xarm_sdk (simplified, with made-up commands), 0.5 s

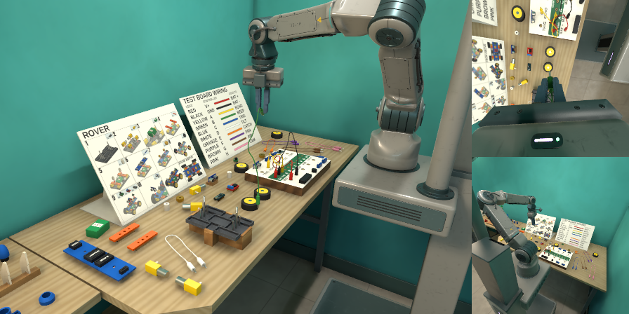R 419 194 324, 2 -9 -100, -98 -22 0, 10. Base. Camera -73 1168 609, 47 -80 -38, -85 -52 2
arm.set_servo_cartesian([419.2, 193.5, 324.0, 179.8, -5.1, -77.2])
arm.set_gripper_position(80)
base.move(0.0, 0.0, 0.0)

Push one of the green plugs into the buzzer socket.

arm.set_servo_cartesian([362.9, 133.5, 323.9, 179.8, 3.3, -93.5])
arm.set_gripper_position(0)
